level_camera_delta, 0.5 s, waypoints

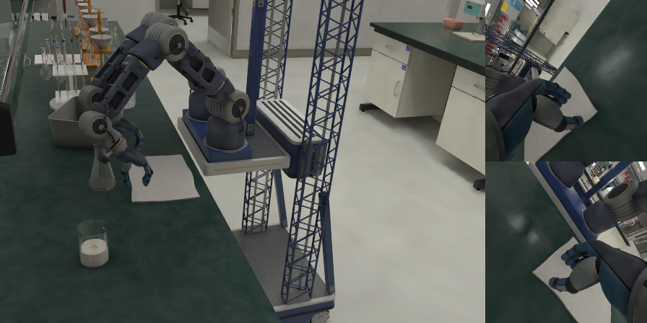R -336 732 1505, 0 100 0, 90 0 43, 38, tips 12 14 104, 18 65 105, 3 65 105, -10 65 102. L -262 732 1263, 0 100 0, -94 0 -33, 38, tips 12 -14 104, 18 -65 105, 3 -65 105, -10 -65 102. Camera 1641, 3 45 89, 100 -7 0

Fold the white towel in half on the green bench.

R498545499500500498500t500500499i500500500m500500500r500500500 L497544501500500498500t500500499i500500500m500500500r500499500
